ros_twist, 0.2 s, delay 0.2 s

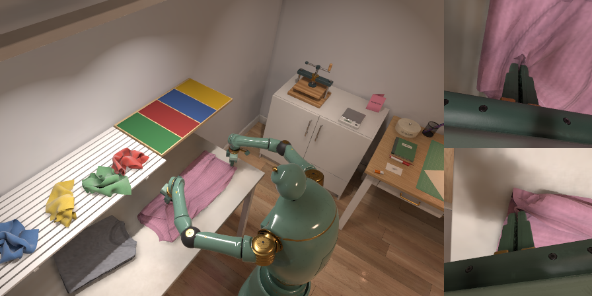R 615 -283 819, 0 0 -100, -57 82 0, 2. L 701 210 863, 34 2 -94, -93 -14 -34, 2. Base. Camera -63 903 2302, 39 -60 -70, -79 -60 8

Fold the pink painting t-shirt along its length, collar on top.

right_twist: {linear: {x: 0.028, y: -0.012, z: -0.008}, angular: {x: 0.01, y: 0.01, z: 0.07}}
right_gripper: {position: 0.000}
left_twist: {linear: {x: 0.030, y: 0.003, z: -0.058}, angular: {x: -0.04, y: -0.07, z: 0.09}}
left_gripper: {position: 0.000}
cmd_vel: {linear: {x: 0.000, y: 0.000}, angular: {z: 0.00}}
